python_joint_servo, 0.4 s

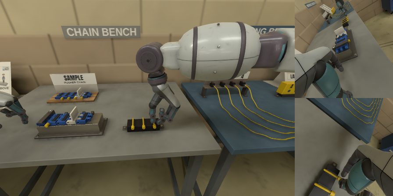R joints 145 32 -102 106 103 -99 158, 679 -52 916, -9 37 -92, 2 -93 -37, 0, tips 22 44 151, 25 70 153, 9 54 90. L joints 139 77 -100 83 126 -77 -69, 700 547 900, 1 1 -100, -32 95 0, 43, tips 21 -14 153, 21 -101 155, 9 -54 93. Torso joints 274. Base. Camera 270 -2 1249, 87 -2 -49, -3 -100 0
right.servo_j([2.523, 0.558, -1.780, 1.859, 1.790, -1.731, 2.766])
right.gripper.move(0.000)
right.move_thumb(0.022, 0.044, 0.151)
right.move_index(0.025, 0.070, 0.153)
right.move_middle(0.009, 0.054, 0.090)
left.servo_j([2.419, 1.349, -1.746, 1.453, 2.202, -1.343, -1.202])
left.gripper.move(0.043)
left.move_thumb(0.021, -0.014, 0.153)
left.move_index(0.021, -0.101, 0.155)
left.move_middle(0.009, -0.054, 0.093)
torso.move(0.274)
base.move(0.000, 0.000, 0.000)

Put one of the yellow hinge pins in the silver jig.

right.servo_j([2.520, 0.559, -1.781, 1.860, 1.788, -1.729, 2.766])
right.gripper.move(0.008)
right.move_thumb(0.022, 0.038, 0.153)
right.move_index(0.024, 0.078, 0.155)
right.move_middle(0.009, 0.054, 0.093)
left.servo_j([2.420, 1.349, -1.746, 1.456, 2.198, -1.342, -1.198])
left.move_thumb(0.021, -0.013, 0.153)
